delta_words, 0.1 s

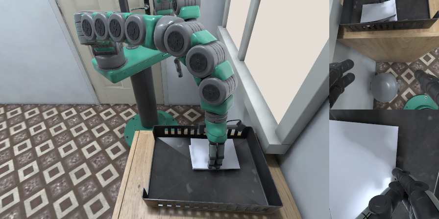R 120 490 292, 1 97 -26, 3 -26 -97, 0, tips 0 26 141, 12 21 156, -12 19 155. L 93 343 576, 10 87 -49, -98 17 9, 92, tips 0 55 145, 12 -54 146, -12 -54 146. Camera 1326, -5 68 73, 100 7 0

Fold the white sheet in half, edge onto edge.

R right 1 down 7 near 2 tipaway 0t500506496i500496498m500496499 L right 2 down 2 away 26 tipaway 1 close 1t500500500i500500500m500500500
